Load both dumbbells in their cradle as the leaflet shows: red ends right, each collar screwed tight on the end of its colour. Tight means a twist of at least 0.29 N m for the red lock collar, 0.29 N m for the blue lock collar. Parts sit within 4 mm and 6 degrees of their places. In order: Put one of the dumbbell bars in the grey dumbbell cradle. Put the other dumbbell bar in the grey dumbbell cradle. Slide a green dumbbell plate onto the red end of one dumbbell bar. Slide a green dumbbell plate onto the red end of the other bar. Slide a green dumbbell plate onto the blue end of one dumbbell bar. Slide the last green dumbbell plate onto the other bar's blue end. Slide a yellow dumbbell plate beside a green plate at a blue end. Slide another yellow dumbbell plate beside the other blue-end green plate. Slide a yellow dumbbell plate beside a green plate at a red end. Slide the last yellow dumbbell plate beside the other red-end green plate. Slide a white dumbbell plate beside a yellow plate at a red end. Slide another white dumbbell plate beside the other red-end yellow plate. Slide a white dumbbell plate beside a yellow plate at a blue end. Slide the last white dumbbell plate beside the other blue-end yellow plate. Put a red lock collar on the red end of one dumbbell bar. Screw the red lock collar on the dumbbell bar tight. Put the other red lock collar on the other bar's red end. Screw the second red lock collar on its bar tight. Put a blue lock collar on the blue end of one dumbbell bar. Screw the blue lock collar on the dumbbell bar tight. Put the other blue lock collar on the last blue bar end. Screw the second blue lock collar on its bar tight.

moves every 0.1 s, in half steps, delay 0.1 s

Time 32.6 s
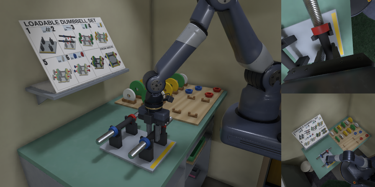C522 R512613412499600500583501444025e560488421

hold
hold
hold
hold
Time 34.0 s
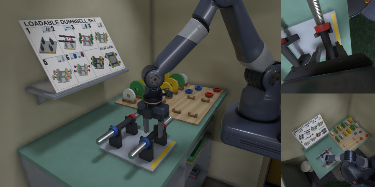C522 R512606412500600500583500444051e562486421

R499460518500490500500
R502466527500484500503
R503472537500480500500
R505480545500476500500
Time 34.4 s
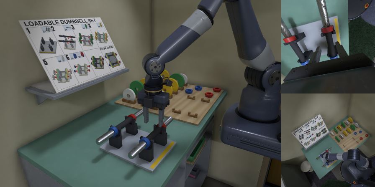C522 R513597416499600500587500451054e568482424

R506486553500472498495
R508488558500468498500
R506486557502468500494
R508488558502468500500
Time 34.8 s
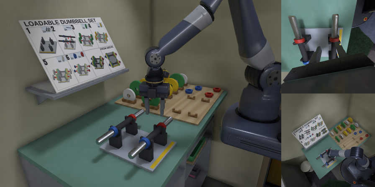C522 R515593428500600499596500471047e572479429

R506490557500468500500
R506488557500470498500
R506488557500470498500
R506488557500468500500
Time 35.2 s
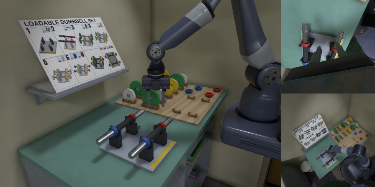C522 R517591439500600500600500492047e576477435

R503490559502468500503
R501494563502468500500
R496496568500468500494
R494498570500468498500
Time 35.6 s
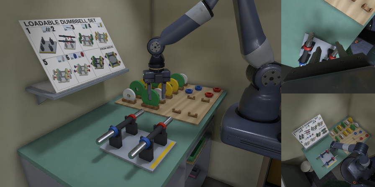C522 R518588454499600500598501519050e578476440

R491500573502468498500
R489502575502470500500
R488504577500470500500
R490504577500468500500
